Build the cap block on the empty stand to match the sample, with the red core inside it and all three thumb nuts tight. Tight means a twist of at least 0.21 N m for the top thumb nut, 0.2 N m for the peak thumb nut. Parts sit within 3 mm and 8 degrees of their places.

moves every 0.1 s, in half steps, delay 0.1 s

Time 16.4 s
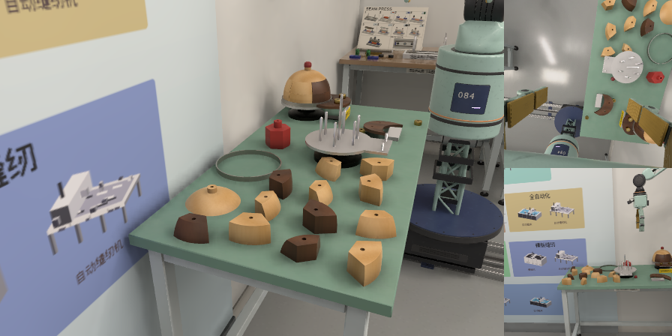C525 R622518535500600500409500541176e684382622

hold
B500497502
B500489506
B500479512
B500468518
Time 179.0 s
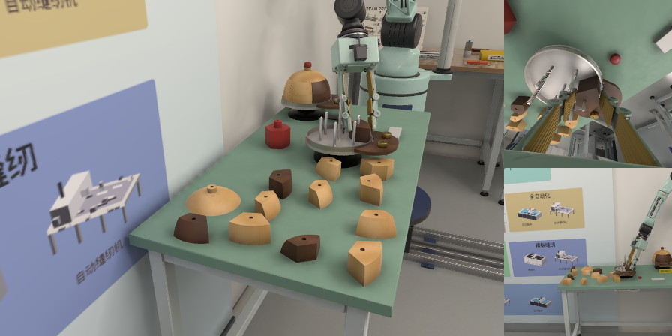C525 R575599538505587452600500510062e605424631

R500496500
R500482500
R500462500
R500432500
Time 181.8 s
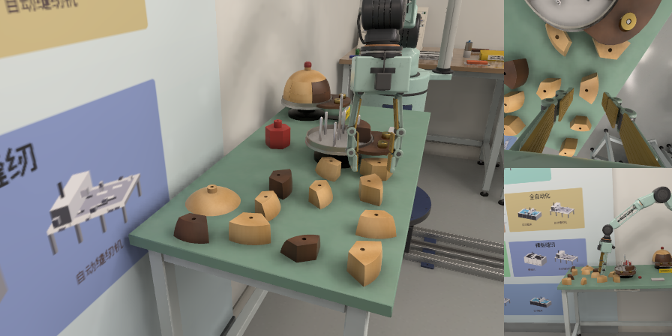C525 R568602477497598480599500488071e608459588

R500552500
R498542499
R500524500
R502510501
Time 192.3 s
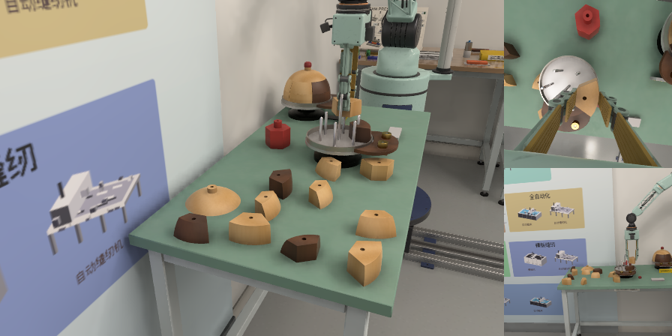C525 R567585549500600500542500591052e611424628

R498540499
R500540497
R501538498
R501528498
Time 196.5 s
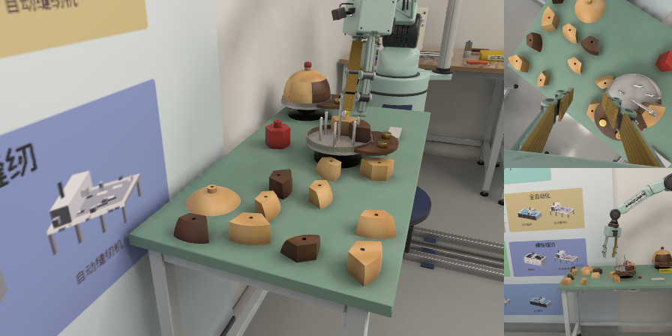C525 R560573496489598484490515598071e612439607

R486536389488470516500
R484536388487470518500
R485536386489470519500
R487536387489470519500
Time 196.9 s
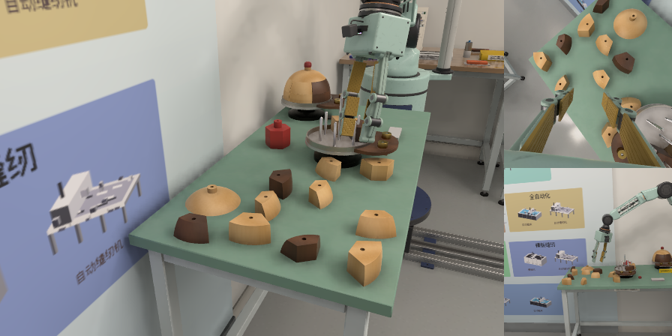C525 R557580471483596476465517592071e610453593

R486538389489472519500
R484536388487472521500
R485536386489470522500
R485536386490470523500
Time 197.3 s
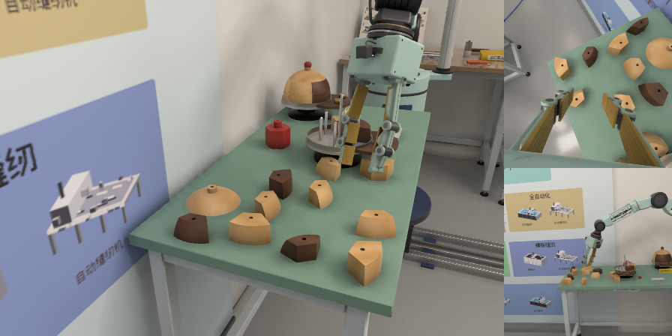C525 R554587447478592468444515581071e610471579

R485538386490472523500
R484538388490474523500
R486538395489474522500
R487540406490478521500
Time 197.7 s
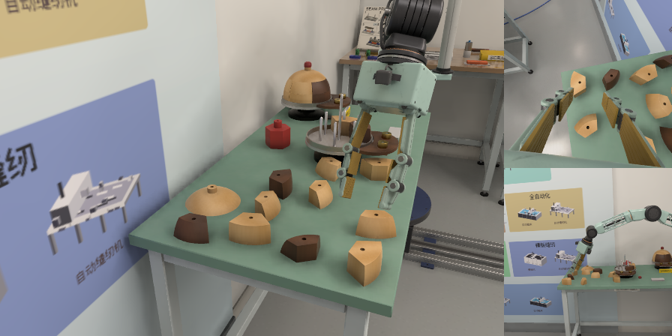C525 R551594423472588461426506567071e610495566

R487534433491484516500
R492530458492490512500
R494514479
hold
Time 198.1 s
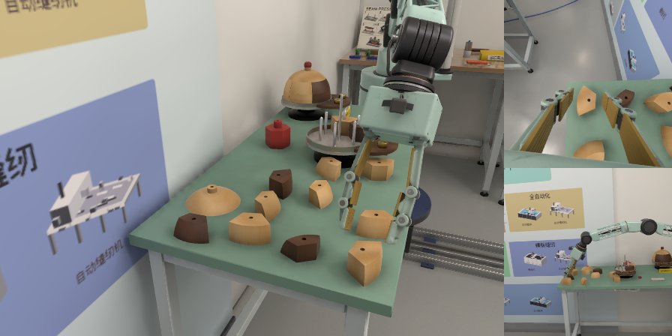C525 R549601409469584456418500557071e610516559

hold
hold
R497516500
R496530499
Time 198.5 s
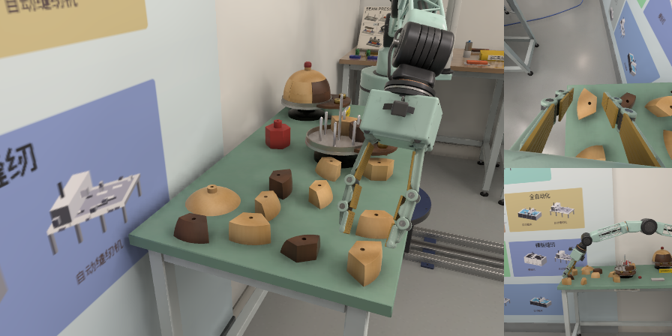C525 R549602408468583454418500557071e610515559

R497546497
R500550500
R500540500
R500522500
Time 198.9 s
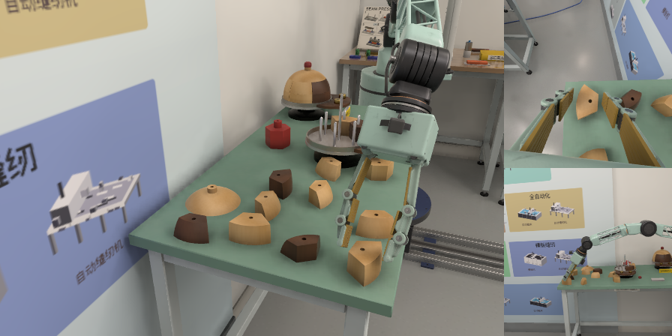C525 R548611408468583454418500557071e609519558

R500510500
R500508500
hold
R500500500500500500460
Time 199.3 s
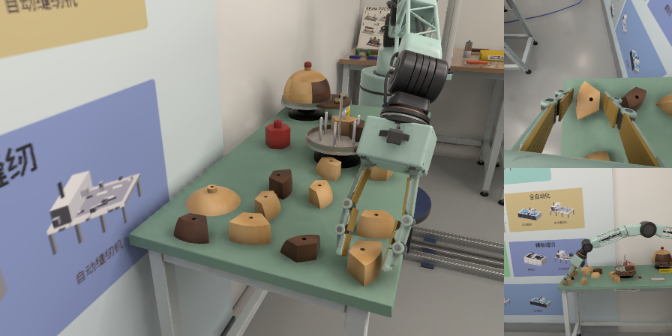C525 R548614408468582453418500557071e609520558

R500500500500500500460
R500500500500500500460
R500500500500500500460
R500500500500500500460
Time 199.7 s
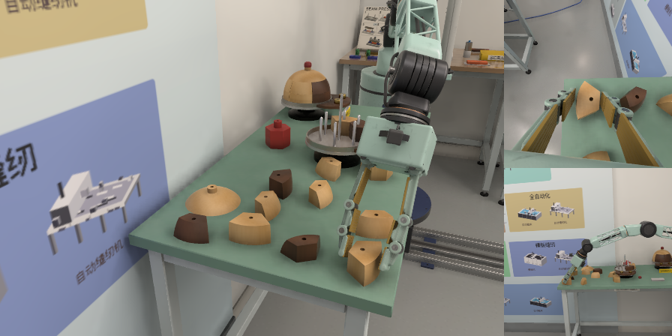C525 R548614408468582453418500557056e609520558

R500500500500500500490
R500500500500500500490
R500500500500500500490
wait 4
R500486506
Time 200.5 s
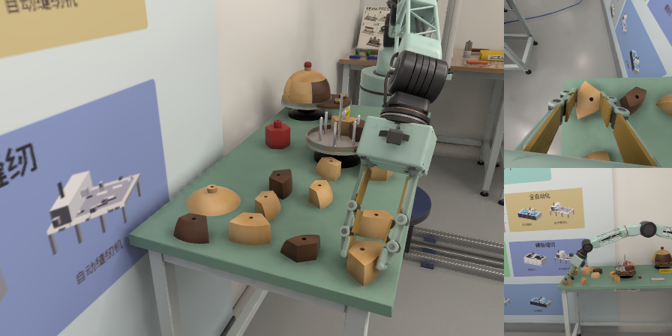C525 R548614408468582453418500557052e609520558

R501470514501504498500
R503452542504514495500
R503448572508526491500
R505450597509534489500
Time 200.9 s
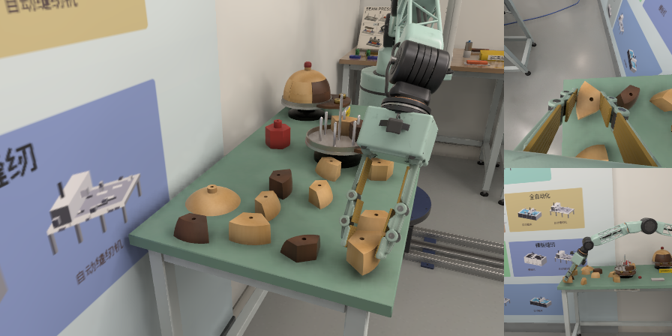C525 R548609412467583455420501560052e610511560

R506460612512538489500
R505466619512542489500
R504464617514544491500
R504466617515546492500
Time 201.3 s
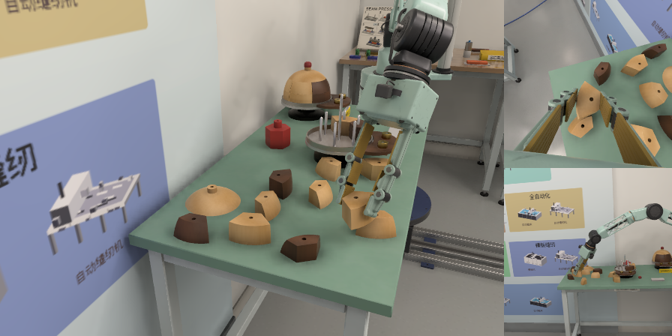C525 R550599435462586466439505579052e614485570

R505468616514546493500
R505466616513546498500
R505466616511544499500
R505466616510544501500
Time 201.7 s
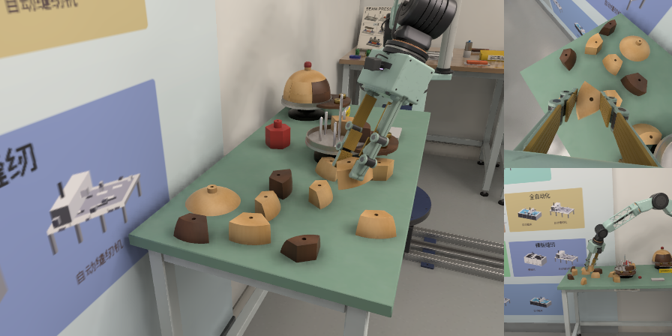C525 R551592460458589482468504595052e617468579

R505466616510546504500
R505466616510546504500
R505468616509546505500
R506466617509546508500
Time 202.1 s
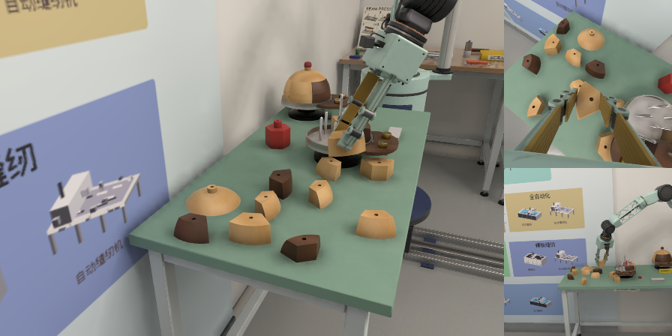C525 R552585486453588499499501600052e621455588

R506466614508544509500
R503474606508542509500
R502484595508536509500
R503500564508526507500
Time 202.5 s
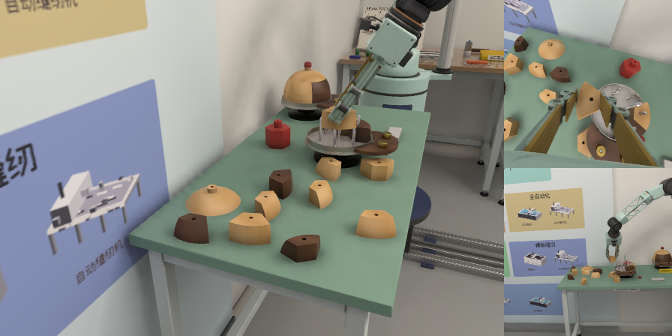C525 R553578511449585514530502595052e624445596

R502508534506516505500
R499508513
hold
R500500500
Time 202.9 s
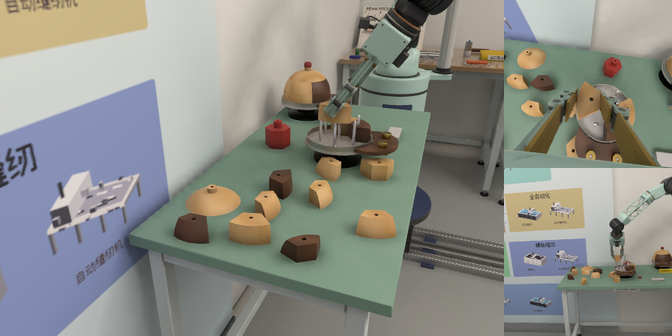C525 R554579520448583523541500591052e624445596

hold
R500502500
R502506501
R502508501
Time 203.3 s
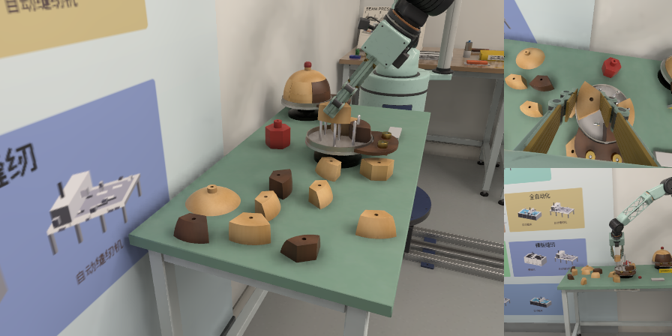C525 R554579520449583524542500591052e624445596

R502510501
R502512501
R500512500
R500514500
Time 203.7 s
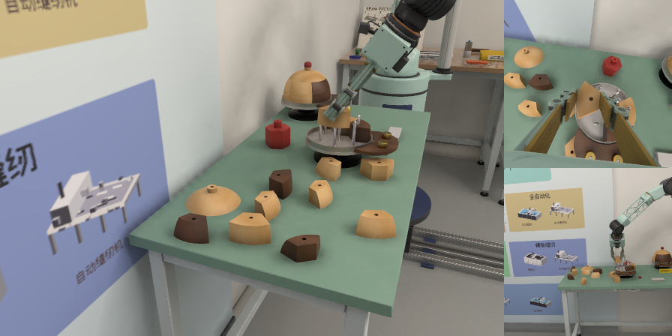C525 R554582521449582523542500591052e624446595

R500524500
R500536500
R500540500
R499542502
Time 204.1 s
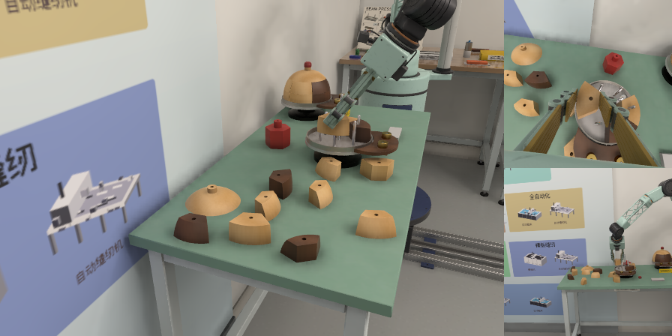C525 R554587521448582524542500591052e623448593

R499546502
R497546500
R498540499
R497528500
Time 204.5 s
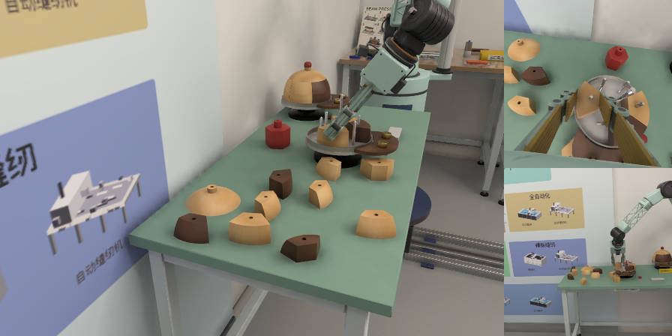C525 R554596521448582522542502591052e623451590

R497520500
R497514500
hold
hold
R497500500
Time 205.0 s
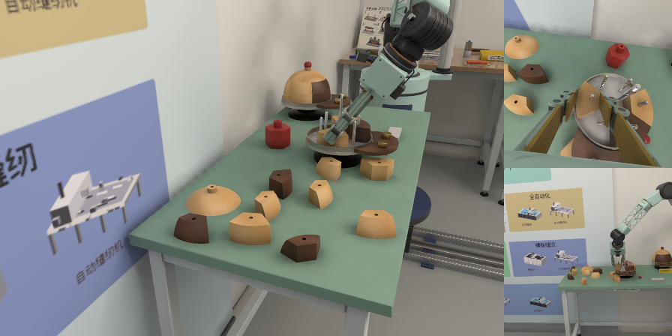C525 R554598521448582523542501591052e622453589

R497490500
hold
hold
hold
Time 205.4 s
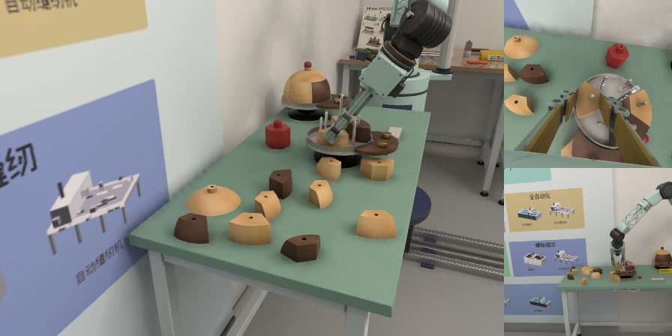C525 R554597521449583523542501591052e622453590

hold
R499498502500496503500
R499502502496494505500
R499506502497496503500
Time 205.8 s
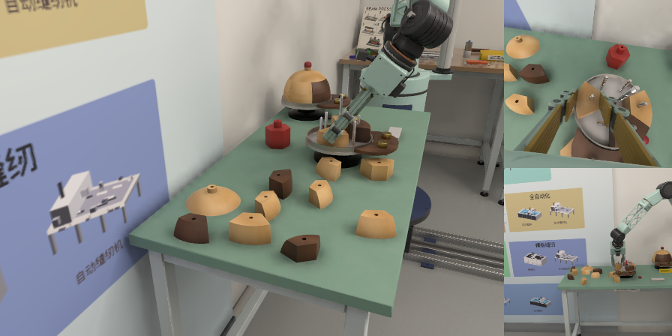C525 R554597521447582521540502592052e623452590

R499508502
hold
hold
R500500500500500500500
hold
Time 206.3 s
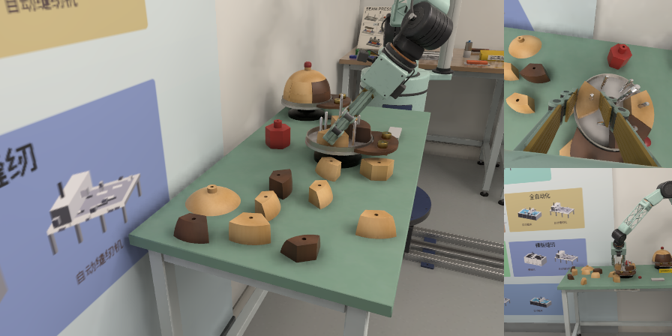C525 R554598521447582520539503592052e623452590

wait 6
R500500500500500500510
R500500500500500500507
hold
hold
R500496500
R500482500
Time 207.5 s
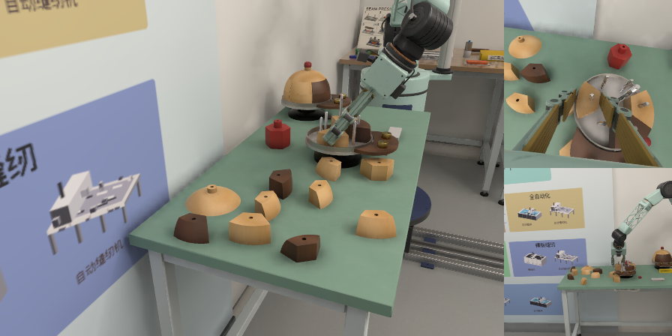C525 R554598521447582520539503592059e623451590

R499460502
R499428502
R500404500
R498396499503498500500
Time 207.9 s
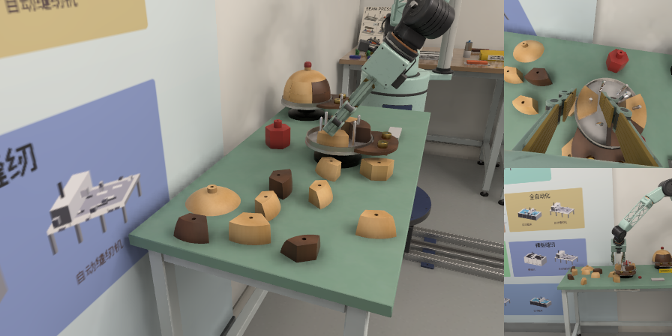C525 R554589521446582519539504592059e624447594

R494408495505494497512
R483442486508486491500
R473478479513476485500
R464510471517468480500
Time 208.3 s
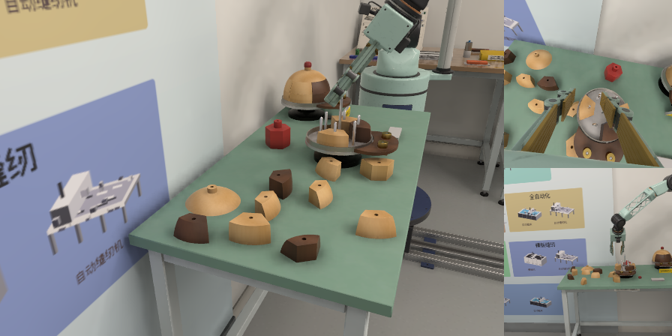C525 R553570520448584518533500594070e625439602

R461528466517462478500
R458536463515458476500
R459536464513456476500
R459534464510454477500
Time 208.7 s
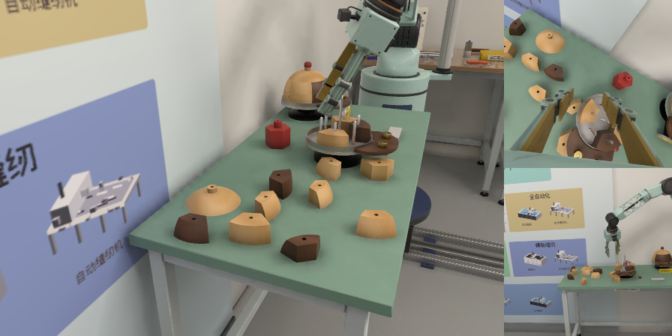C525 R544574513458589517505483598071e616446598

R459534464507454477500
R459536464506454478500
R459536464504454477500
R459536464503452479500
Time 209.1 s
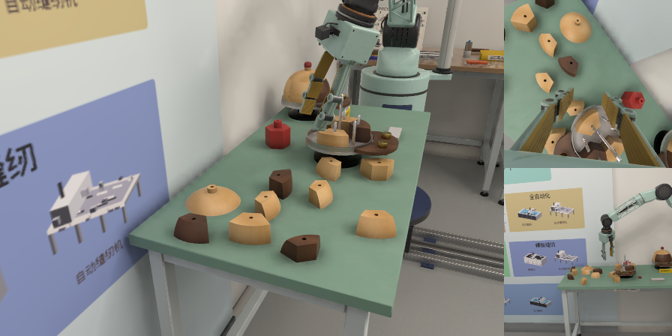C525 R536581505470595513468477592071e605455594

R457536465502452480500
R458536463499452480500
R458538463499452480500
R459534464496452480500
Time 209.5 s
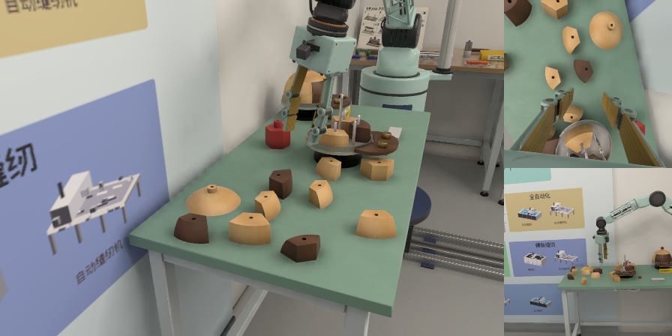C525 R527589497483598508434482573071e593467589

R459538464495452482500
R461538469493454483500
R465538470495460485500
R476532479495474490500
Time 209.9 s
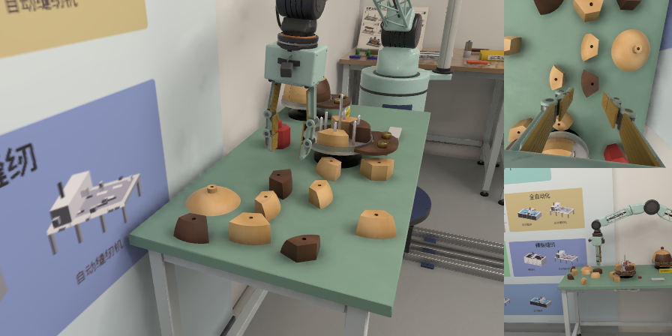C525 R518596489495600503410494544071e581483585

R488526487495486496500
R495514496496494499500
hold
hold
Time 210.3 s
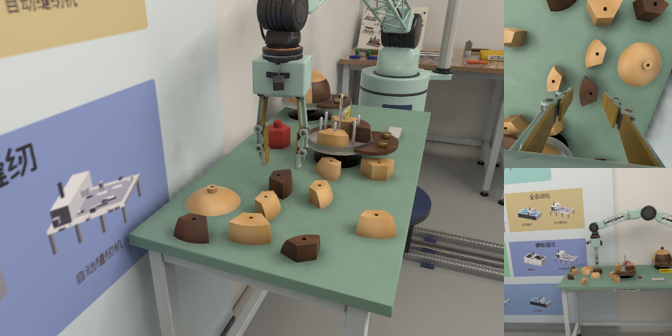C525 R515601486500600501405500531071e576492583

hold
R498512499
R498528499
R500548500
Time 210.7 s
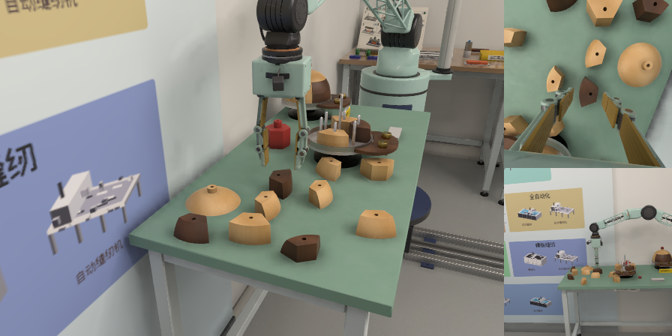C525 R515602486500600500405500531071e576491584

R500552500
R500542500
R500524500
R500510500
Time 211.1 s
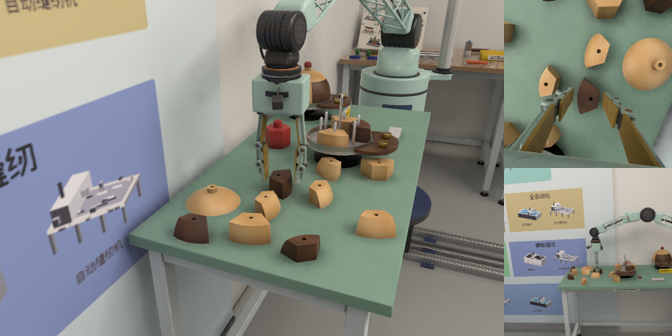C525 R514612486500600500405500531071e575495582

R500506500
R500502500
hold
R500500500500500500460
R500500500500500500460
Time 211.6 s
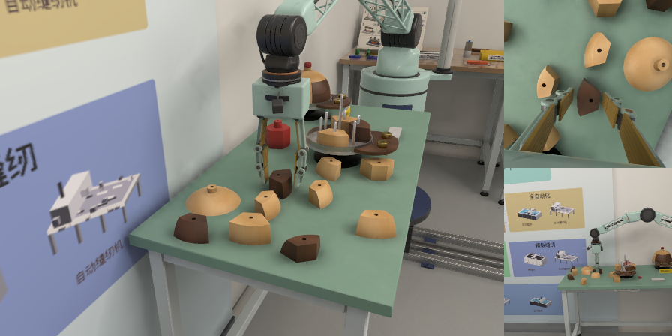C525 R514614486500600500405500531071e575496582

R500500500500500500460
R500500500500500500460
R500500500500500500490
R500500500500500500490
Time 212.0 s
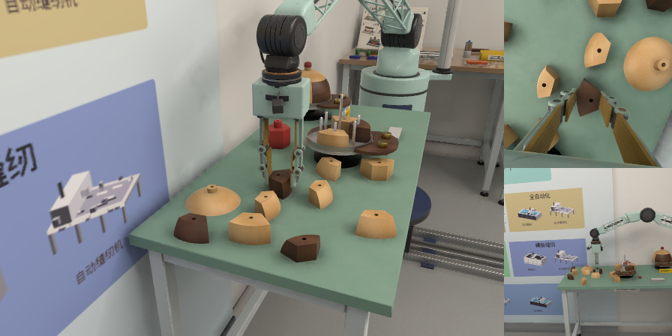C525 R514614486500600500405500531052e575496582

R500500500500500500490
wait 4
R503484503
R510466506500504500500
R531442519500510500500
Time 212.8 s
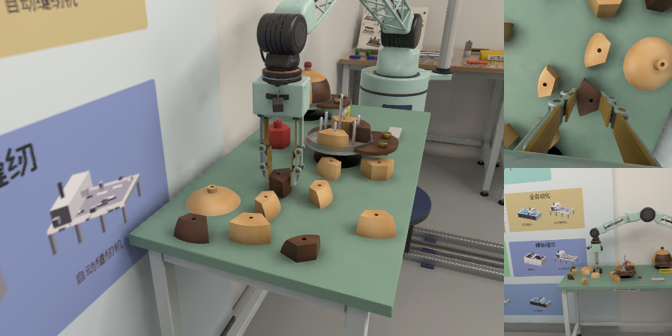C525 R515612487500600500405500532052e575495582

R549428532500516500500
R565422544502522501500
R576426550503524500500
R580428551503526497500
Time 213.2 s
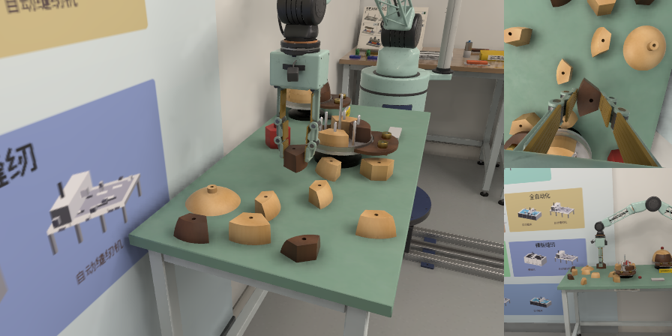C525 R527597494498600498411499545052e583475589

R579428553504526495500
R579430553505526494500
R579434553505526497500
R583446554505528497500
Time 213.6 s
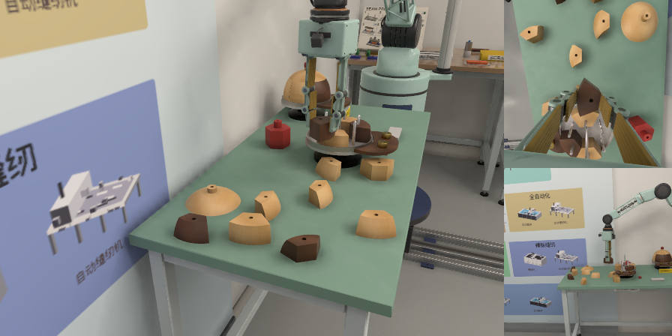C525 R544582506498600498421500562052e596452601

R586462557504530495500
R584486555504528495500
R580504551504526495500
R555516535504518495500
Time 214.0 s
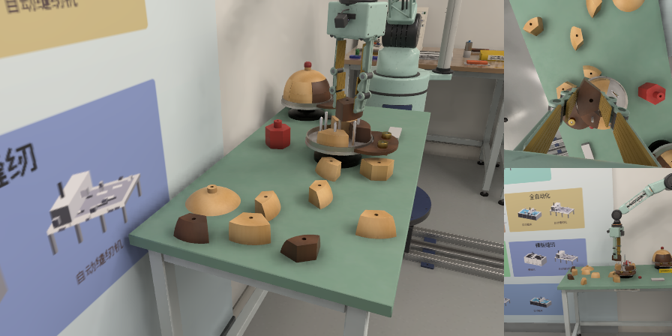C525 R563576518498600498437500577052e608436612

R528518519504510495500
R510512506
hold
hold
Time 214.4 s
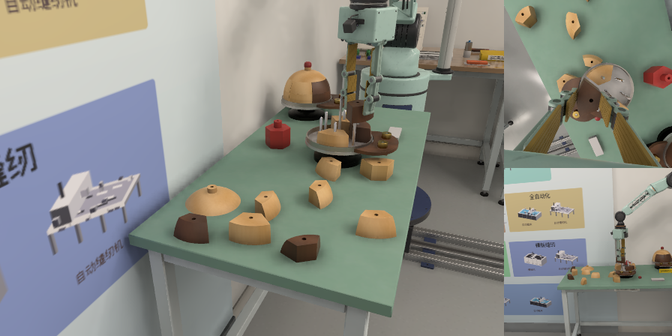C525 R569579522500600500442500582052e612433614

hold
R499504502
R497508503
R499512502
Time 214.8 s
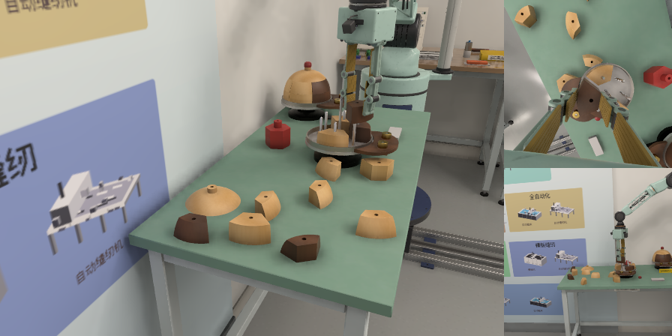C525 R569579522500600500442500582052e611433614

R500512500
R500512500
R500514500
R500524500
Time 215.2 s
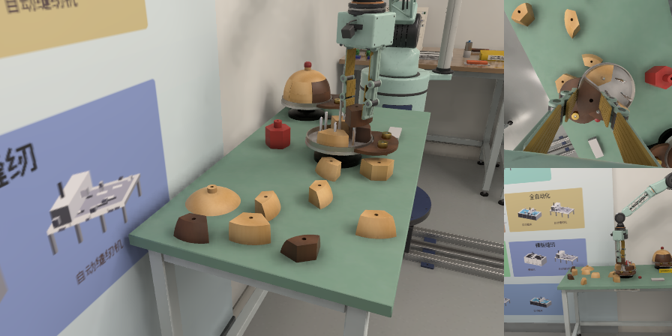C525 R569582522500600500442500582052e611434613

R500536500
R500540500
R500540500499498502500
R500538500
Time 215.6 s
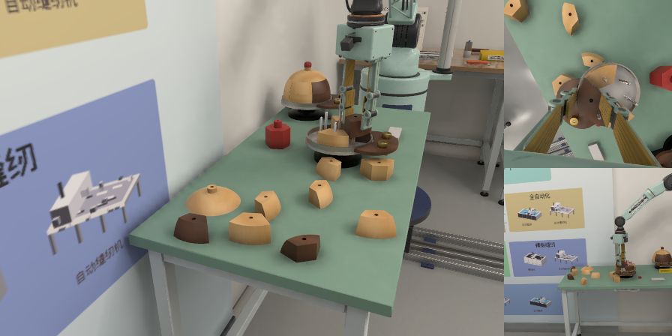C525 R568590522500600500442500581052e609437610

R500538500
R500530500
R500520500
R500512500
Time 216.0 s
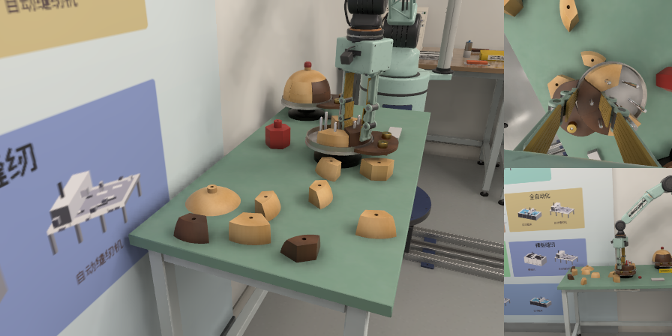C525 R569598522500600500441500581052e608440607

R500506500
hold
R500502500
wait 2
R500502500500500500510
R500502500500500500507
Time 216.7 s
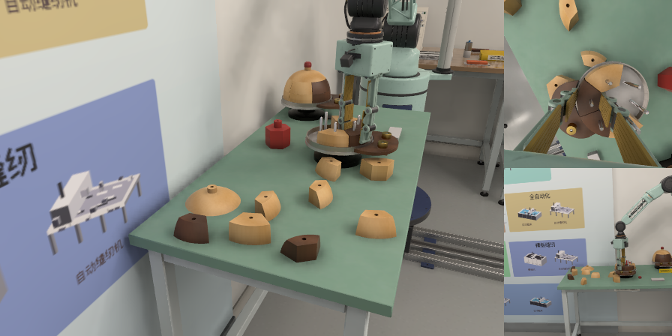C525 R569599522499600500441500581052e608441606

hold
hold
R500490500
R500472500
